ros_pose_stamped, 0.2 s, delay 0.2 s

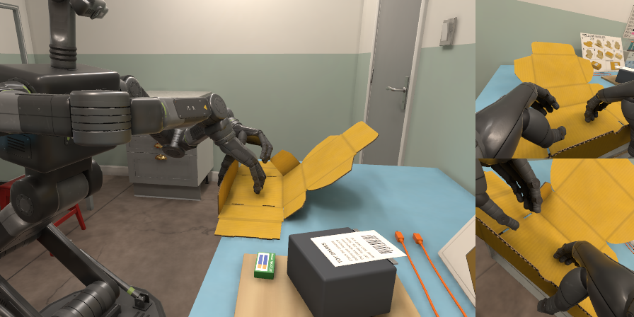R 513 98 25, -15 0 -99, 92 37 -14, 84, tips 15 -3 124, 21 96 125, 4 96 125, -12 97 122, -28 98 106. L 521 220 67, 32 -67 -67, -95 -18 -26, 35, tips 15 -22 124, 21 -71 125, 4 -73 125, -13 -72 122, -28 -74 109. Base. Camera 797 -708 356, -32 90 -29, 94 34 0
right_pose: {position: {x: 0.5135, y: 0.0977, z: 0.0252}, orientation: {x: -0.562, y: -0.824, z: 0.042, w: 0.064}}
right_gripper: {position: 0.0838}
right_thumb: {thumb_x: 0.0148, thumb_y: -0.0028, thumb_z: 0.1242}
right_index: {index_x: 0.0214, index_y: 0.0959, index_z: 0.1249}
right_middle: {middle_x: 0.0037, middle_y: 0.0962, middle_z: 0.1254}
right_ring: {ring_x: -0.0124, ring_y: 0.0970, ring_z: 0.1218}
right_little: {little_x: -0.0277, little_y: 0.0976, little_z: 0.1059}
left_pose: {position: {x: 0.5209, y: 0.2205, z: 0.0667}, orientation: {x: 0.671, y: -0.621, z: 0.376, w: 0.151}}
left_gripper: {position: 0.0348}
left_thumb: {thumb_x: 0.0149, thumb_y: -0.0225, thumb_z: 0.1243}
left_index: {index_x: 0.0207, index_y: -0.0714, index_z: 0.1254}
left_middle: {middle_x: 0.0037, middle_y: -0.0731, middle_z: 0.1251}
left_ring: {ring_x: -0.0125, ring_y: -0.0723, ring_z: 0.1218}
left_little: {little_x: -0.0277, little_y: -0.0742, little_z: 0.1092}
base: {forward: 0.0000, left: 0.0000, turn_left: 0.000}

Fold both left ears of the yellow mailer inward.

right_pose: {position: {x: 0.5127, y: 0.0970, z: 0.0148}, orientation: {x: -0.559, y: -0.824, z: 0.054, w: 0.076}}
right_gripper: {position: 0.0912}
right_thumb: {thumb_x: 0.0144, thumb_y: -0.0026, thumb_z: 0.1243}
right_index: {index_x: 0.0215, index_y: 0.0959, index_z: 0.1249}
right_middle: {middle_x: 0.0049, middle_y: 0.1113, middle_z: 0.1249}
right_ring: {ring_x: -0.0123, ring_y: 0.0972, ring_z: 0.1218}
right_little: {little_x: -0.0276, little_y: 0.0977, little_z: 0.1060}
left_pose: {position: {x: 0.4773, y: 0.2562, z: 0.1169}, orientation: {x: 0.645, y: -0.714, z: 0.249, w: 0.113}}
left_gripper: {position: 0.0502}
left_thumb: {thumb_x: 0.0148, thumb_y: -0.0144, thumb_z: 0.1243}
left_index: {index_x: 0.0207, index_y: -0.0789, index_z: 0.1254}
left_middle: {middle_x: 0.0037, middle_y: -0.0796, middle_z: 0.1251}
left_ring: {ring_x: -0.0126, ring_y: -0.0796, ring_z: 0.1218}
left_little: {little_x: -0.0277, little_y: -0.0816, little_z: 0.1092}
